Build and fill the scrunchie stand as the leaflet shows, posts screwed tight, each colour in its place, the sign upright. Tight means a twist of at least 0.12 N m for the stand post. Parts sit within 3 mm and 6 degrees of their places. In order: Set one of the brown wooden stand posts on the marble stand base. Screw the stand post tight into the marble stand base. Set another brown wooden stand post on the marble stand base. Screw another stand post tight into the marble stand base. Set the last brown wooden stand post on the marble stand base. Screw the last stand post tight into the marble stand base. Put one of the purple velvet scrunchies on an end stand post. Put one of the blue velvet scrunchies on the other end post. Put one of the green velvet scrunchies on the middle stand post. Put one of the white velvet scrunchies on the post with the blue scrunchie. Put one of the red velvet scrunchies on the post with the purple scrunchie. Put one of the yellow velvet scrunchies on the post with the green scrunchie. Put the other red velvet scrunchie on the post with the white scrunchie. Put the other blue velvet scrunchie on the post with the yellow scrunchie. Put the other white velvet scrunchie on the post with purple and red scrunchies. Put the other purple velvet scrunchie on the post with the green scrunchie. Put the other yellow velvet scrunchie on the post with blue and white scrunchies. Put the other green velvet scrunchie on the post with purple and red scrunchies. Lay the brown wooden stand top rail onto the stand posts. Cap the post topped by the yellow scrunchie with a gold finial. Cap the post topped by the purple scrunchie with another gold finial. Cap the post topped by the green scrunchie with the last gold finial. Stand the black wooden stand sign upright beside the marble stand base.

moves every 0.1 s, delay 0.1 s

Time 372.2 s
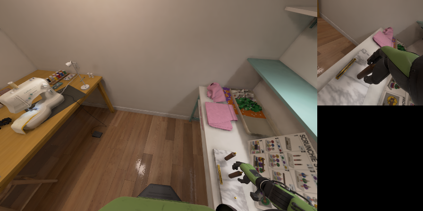C548 R613680278500600504504496600040t515519624i523574625m506574625r490540566e619578203 E505548

hold
hold
Rt500504500i500497500m500496500
Rt500512500i500489500m500489500
hold
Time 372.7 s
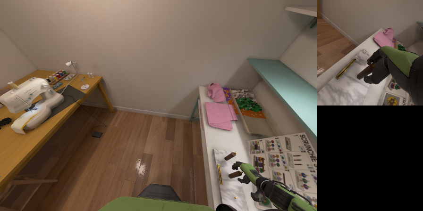C548 R613680278499600504504496600032t515523624i523571625m506570625r490540566e619578203 E505548

Rt501510498i500496499m500496498r500500499
Rt503524492i499490497m500490496r500500497
Rt505537483i498485494m499485492
Rt505536482i498484494m499485493r500500497
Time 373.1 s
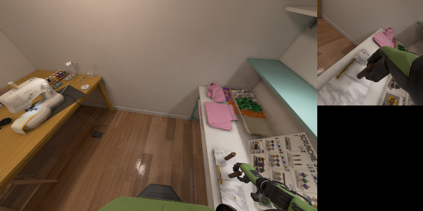C548 R613680277500600504504496600016t515531623i524564624m506561623r490540564e619578204 E505548

R500500502499503500500t504534483i497484494m499488494r500500497
R500500502499507500500t504531486i497485495m500490496
R499499503498512500500t504528488i498487496m500492497r500500497
R500499502498517501500t504526489i499488496m500493497r500500497
